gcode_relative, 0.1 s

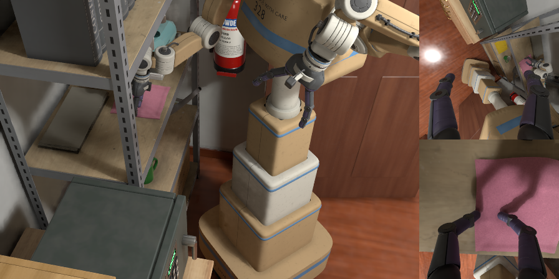R 443 -298 966, 13 -12 -98, -68 -73 0, 32, tips 0 -24 146, 0 24 147. L 350 339 1411, 22 -34 -91, 29 -87 39, 126, tips 0 75 146, 0 -74 147. Camera 1008 1009 2200, -40 -59 -70, -83 55 1

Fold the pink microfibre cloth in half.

T1 G91 G1 X0.0 Y0.0 Z0.0 A0.0 B0.0 C0.0 S24.8
T1 M100 (thumb) 0.0 5.0 0.0
T1 M100 (index) 0.0 -5.3 -0.5
